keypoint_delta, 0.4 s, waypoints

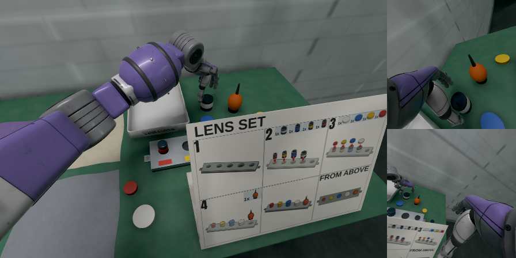R 319 39 186, 0 100 0, 21 0 98, 96, tips 15 -12 123, 21 106 124, 4 106 125, -13 107 122. L 50 403 516, 0 100 0, -53 0 -85, 77, tips 15 0 125, 24 -92 125, 7 -93 125, -10 -40 66. Base. Head 12 50. Camera 483, 0 77 64, 100 0 0

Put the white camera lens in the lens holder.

R500500500t500500500r500500500 L500536499497500495502500503t500500500i500500500m500500500r500500500
